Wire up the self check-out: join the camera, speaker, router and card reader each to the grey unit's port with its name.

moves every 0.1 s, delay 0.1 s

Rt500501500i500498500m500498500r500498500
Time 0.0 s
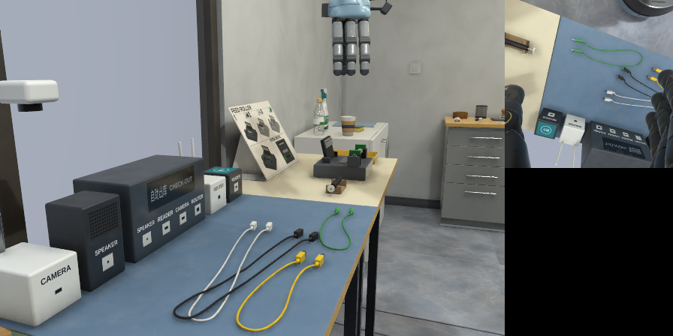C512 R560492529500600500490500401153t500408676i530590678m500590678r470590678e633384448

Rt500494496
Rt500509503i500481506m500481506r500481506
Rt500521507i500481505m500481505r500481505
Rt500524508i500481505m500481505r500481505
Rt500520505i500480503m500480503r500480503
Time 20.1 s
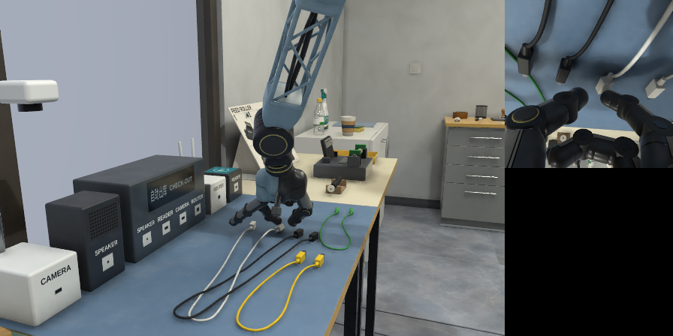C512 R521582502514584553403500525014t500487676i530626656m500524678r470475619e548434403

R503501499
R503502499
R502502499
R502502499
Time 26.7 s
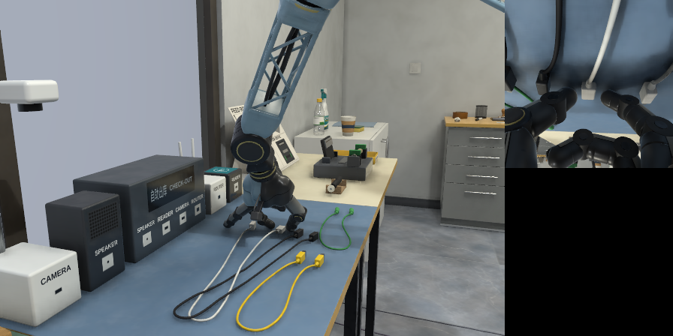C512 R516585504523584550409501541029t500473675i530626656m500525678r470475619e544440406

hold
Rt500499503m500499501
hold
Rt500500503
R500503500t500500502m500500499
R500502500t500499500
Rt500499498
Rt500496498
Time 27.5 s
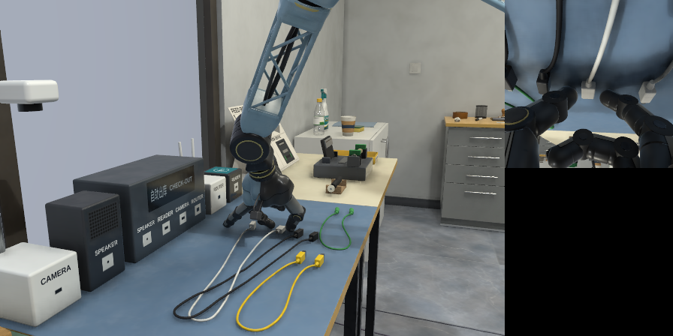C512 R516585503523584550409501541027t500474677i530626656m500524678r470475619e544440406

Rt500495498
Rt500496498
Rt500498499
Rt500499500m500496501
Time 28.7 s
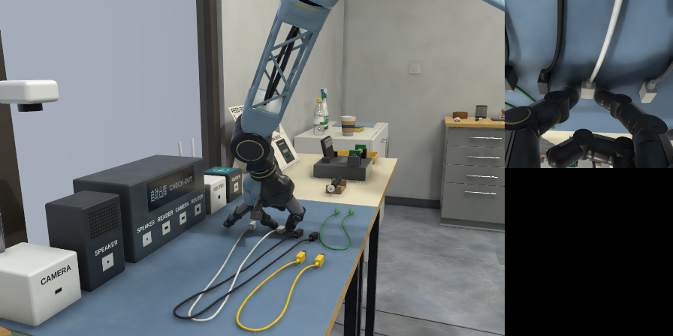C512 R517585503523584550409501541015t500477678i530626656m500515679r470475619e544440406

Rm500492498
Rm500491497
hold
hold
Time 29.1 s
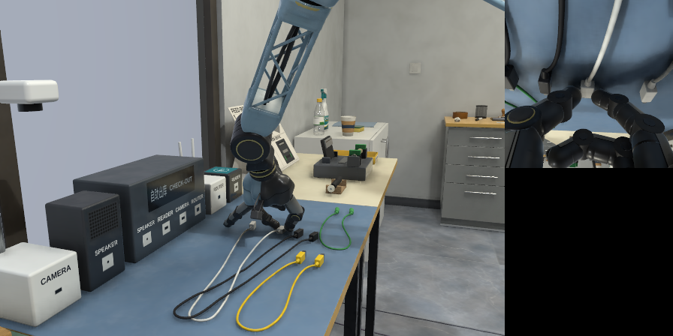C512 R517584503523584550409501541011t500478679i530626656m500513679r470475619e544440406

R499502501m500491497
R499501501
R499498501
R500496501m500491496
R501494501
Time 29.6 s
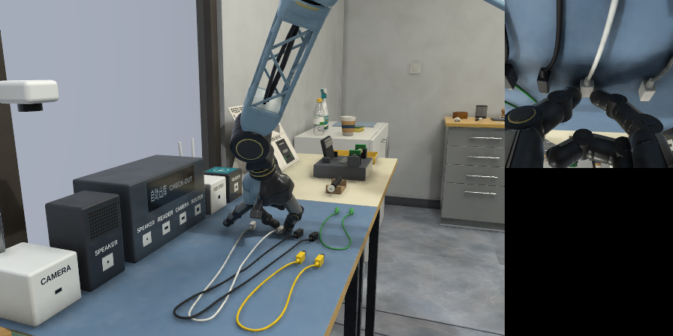C512 R516584503523584550409501541008t500479679i530626656m500510678r470475619e544440406

R501494500t500505499m500493497
R500493500t500506499
R499494500
R500495500t500506499
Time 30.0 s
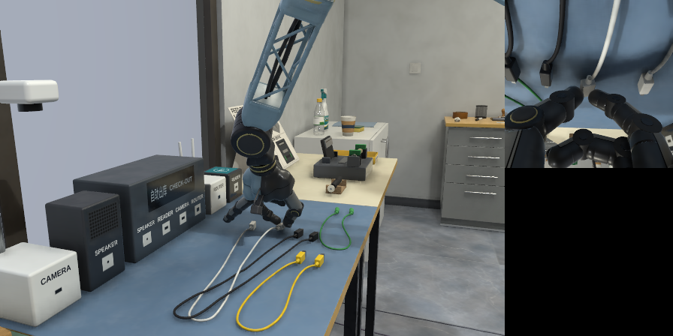C512 R516581503523584550409501541005t500482679i530626656m500510678r470475619e546437406

R500496500
hold
hold
hold
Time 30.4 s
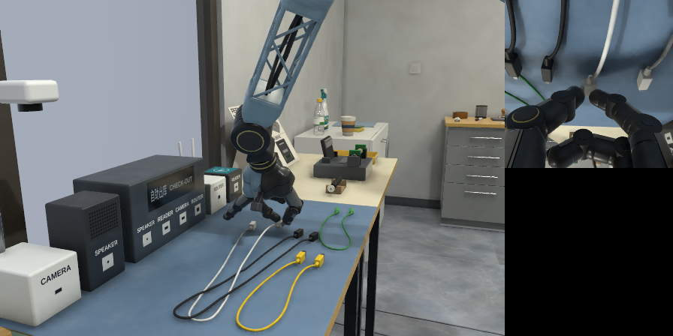C512 R516580503523584550409501541005t500483679i530626656m500510678r470475619e546436406

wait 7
R500500501
R500500502
R500500504
R500501505
R501501505
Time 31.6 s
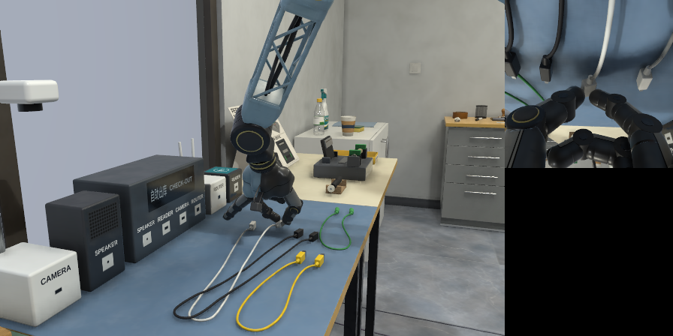C512 R516580504523584550409501541005t500483679i530626656m500510678r470475619e546437407

R501502505
R501501505
R501502505
R501503504
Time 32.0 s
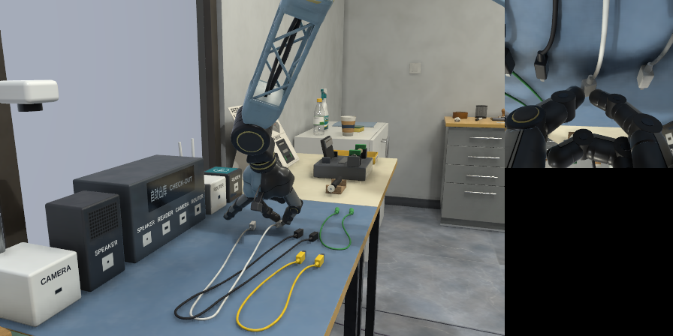C512 R517581507523584550409501541005t500483679i530626656m500510678r470475619e545438408

R501504504
R501504504
R501504503
R501504502
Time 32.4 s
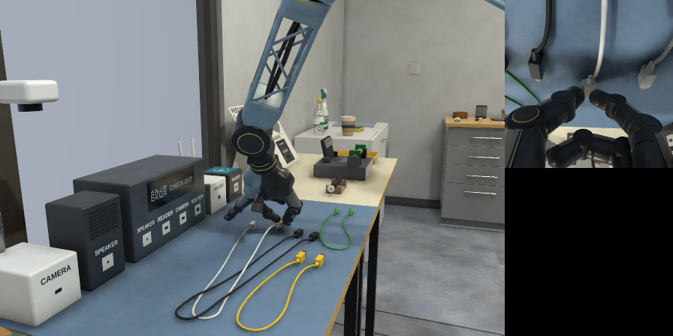C512 R517582508523584550409501541005t500483679i530626656m500510678r470475619e545439410

R501503502
hold
hold
R500501500
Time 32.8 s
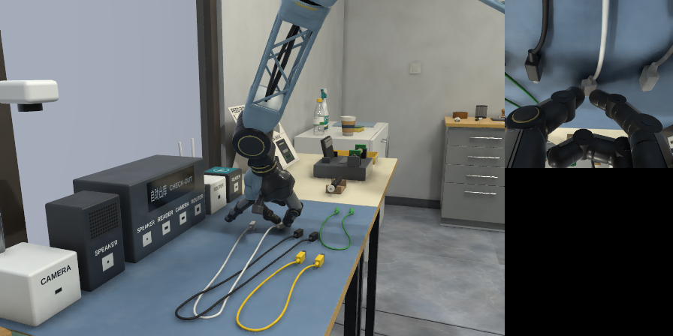C512 R517583509523584550409500541005t500483679i530626656m500510678r470475619e545439410

hold
hold
Rt500495499m500504500
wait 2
Rt500493499m500504499
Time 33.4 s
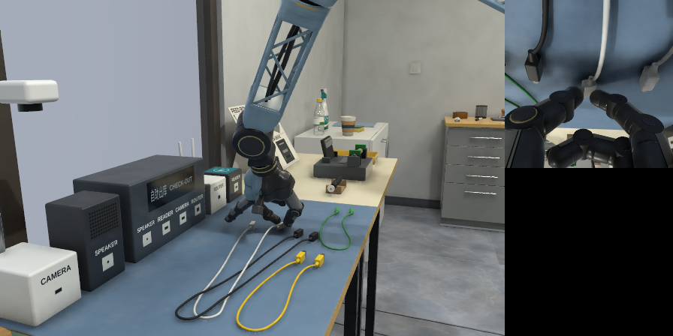C512 R517584509523584550409501541010t500479678i530626656m500513678r470475619e544440410

Rt500493500m500504499
Rm500504500
Rt500499500m500506501
Rt500502499m500504501
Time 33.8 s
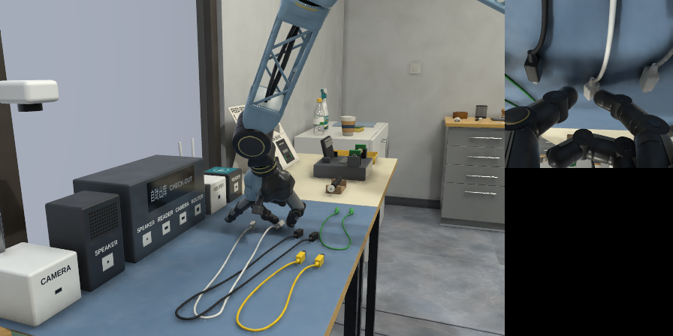C512 R517584509523584550409501541021t500473678i530626656m500517677r470475619e544440410

Rt500504499
Rt500503498
hold
Rt500501499
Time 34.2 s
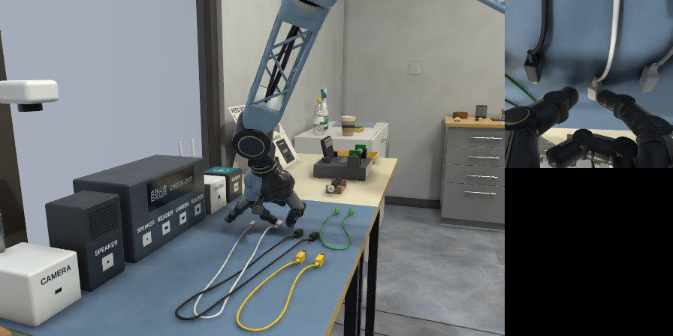C512 R517584509523584550409501541021t500477676i530626656m500520678r470475619e544440410

hold
R500499500
R500497500
R500495500
R500493500t500501500
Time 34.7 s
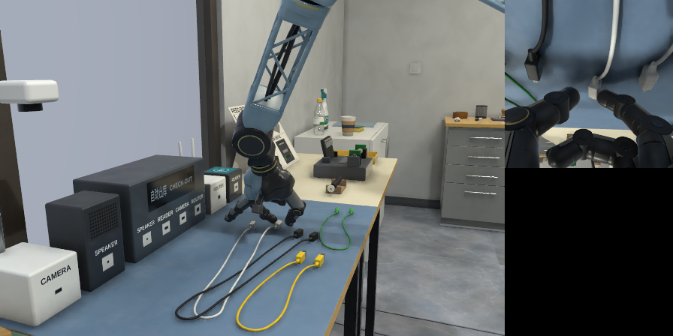C512 R517583509523584550409500541021t500477676i530626656m500520678r470475619e545439410

R500491500
R501490500
R501489500
R500490500
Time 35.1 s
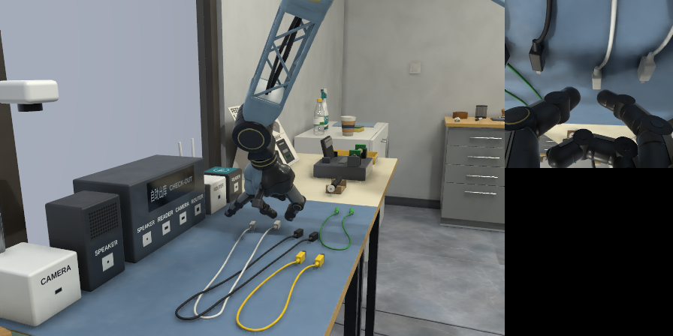C512 R517579509523584550409500541020t500477676i530626656m500520678r470475619e546436410

R500492500
R500494500
R500496500
hold
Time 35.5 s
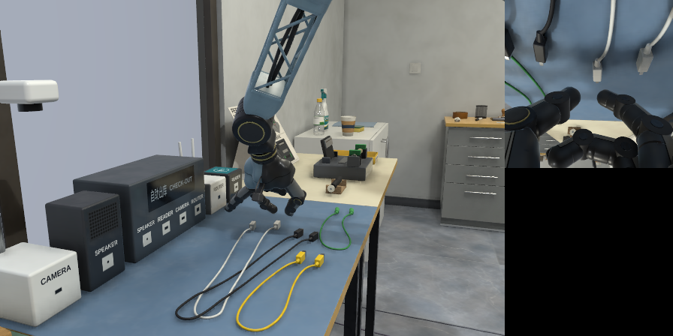C512 R517576509523584550409500541020t500478676i530626656m500520678r470475619e547434409

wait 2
Rt500496501m500504501r500502508
Rt500480506m500520505r500521539
Rt500460507i500499501m500545506r500579562
Rt500443501m500559500r500629538
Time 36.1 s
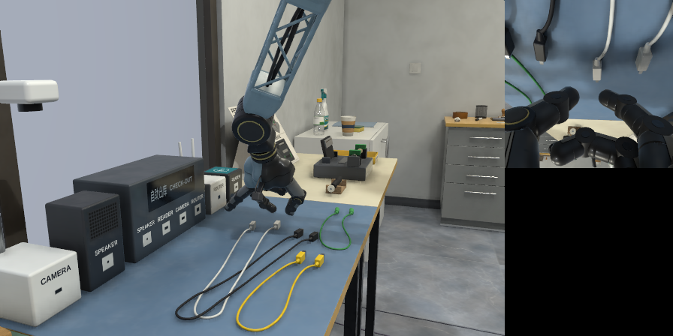C512 R517576509523584550409501541040t500468680i530626656m500532682r470483644e548434409

Rt500449496m500551495r500627500
Rt500465493r500582476
Rt500481494r500534480
Rt500489496r500511491
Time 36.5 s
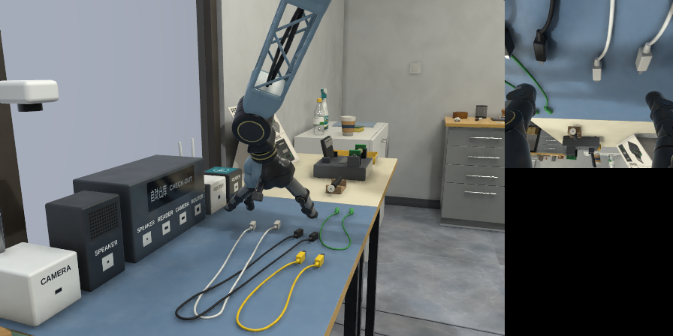C512 R517576509523584550409501541151t500414679i530625657m500589679r470618662e548434409

Rt500495498m500501499
Rt500501499m500497499
Rt500506500m500493500
Rt500509500m500491500
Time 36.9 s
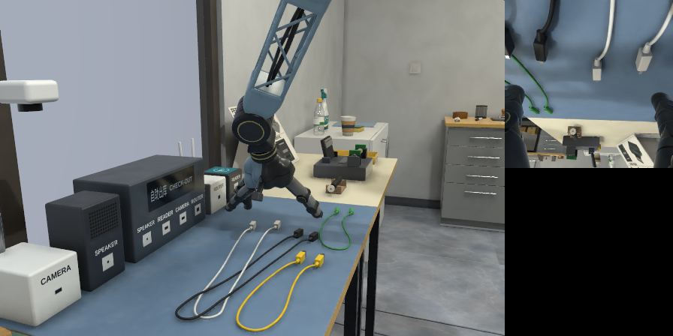C512 R517576509523584550409501541153t500410676i530625657m500588678r470624657e548434409

Rt500510500m500490500
Rt500510499m500490499
Rt500508499m500490499
Rt500507500m500490500
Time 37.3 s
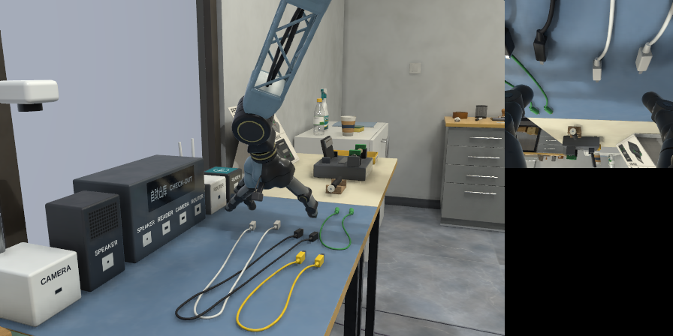C512 R517576509523584550409501541130t500422676i530625657m500575678r470625657e548434409

Rt500506500m500489500
Rt500507500m500489500
Rt500507500m500488500
Rt500508500m500489500
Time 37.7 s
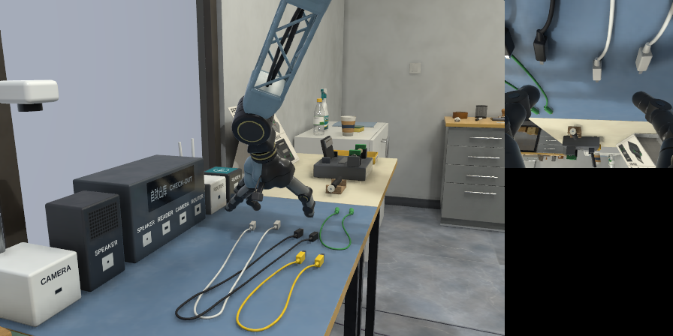C512 R517576509523584550409501541110t500429676i530625657m500562678r470625657e548434409

Rt500508499m500488500
Rt500509500m500488498
Rt500509500m500488493
Rt500509500m500489488
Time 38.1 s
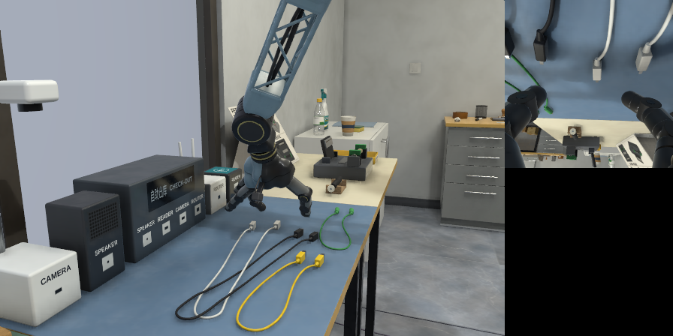C512 R517576509523584550409501541086t500438676i530625657m500547677r470625657e548434409

Rt500509500m500490485
Rt500509500m500490489
Rt500509497m500490494
Rt500511491m500497498
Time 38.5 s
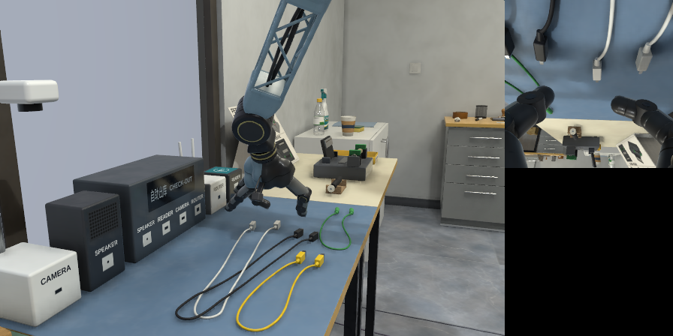C512 R517576509523584550409501541062t500448676i530625657m500533661r470625657e548434409

Rt500511486m500497499
Rt500511485m500496500
Rt500510489m500496500
Rt500509494
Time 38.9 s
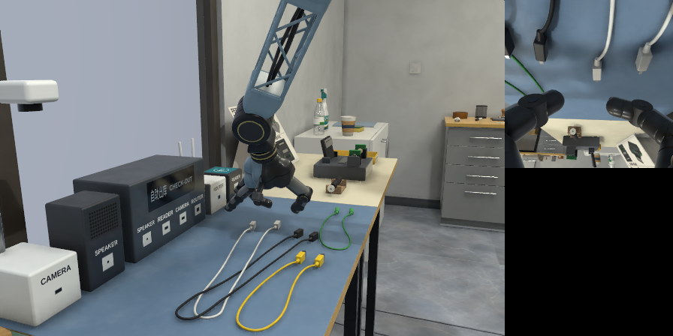C512 R517576509523584550409501541042t500463661i530625657m500528660r470625657e548434409

Rt500507498
Rt500495505i500499501m500497499
Rt500498503i500495504m500493497r500496504
Rt500503500i500499500m500501500r500501500
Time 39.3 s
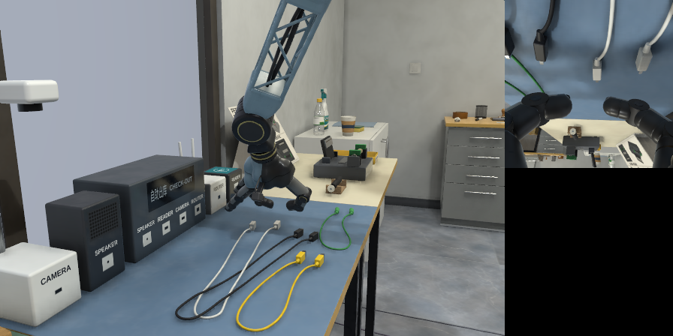C512 R517576509523584550409501541035t500467659i530625657m500525660r470624657e548434409

Ri500501499
Rm500504502
hold
hold
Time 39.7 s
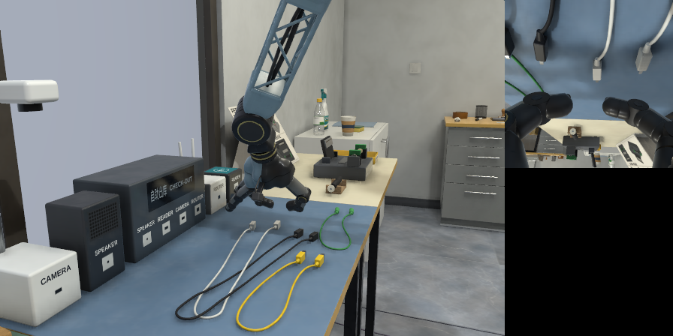C512 R517576509523584550409501541032t500471658i530625657m500526660r470624658e548434409

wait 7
R500503501499496502500t500503500m500497500
R501507503498492504500t500502499i500498501m500496498r500499500
R502511506497489506500t500501500i500500501m500499500r500501499
R502514507496487507500m500498499r500501499
